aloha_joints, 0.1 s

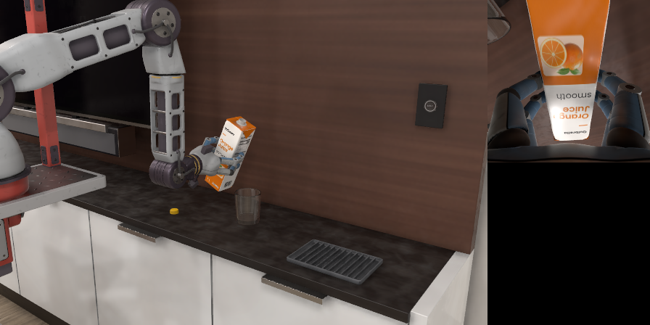R joints -80 67 114 -9 -91 -66, 358 683 202, 0 100 0, -91 0 41, 61, tips 19 -37 146, 18 40 146, -18 40 146, -18 -37 146. Torso joints 402. Base. Camera 1250 -429 572, -58 77 -27, 80 60 0
[-1.404, 1.177, 1.989, -0.165, -1.595, -1.151, 0.48, 0.019, -0.037, 0.146, 0.018, 0.040, 0.146, -0.018, 0.040, 0.146, -0.018, -0.037, 0.146, 0.402, 0.000, 0.000, 0.000]

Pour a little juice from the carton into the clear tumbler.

[-1.385, 1.176, 1.984, -0.183, -1.592, -1.148, 0.37, 0.018, -0.016, 0.141, 0.018, 0.011, 0.139, -0.017, 0.011, 0.140, -0.017, -0.007, 0.138, 0.402, -0.007, 0.000, -0.001]
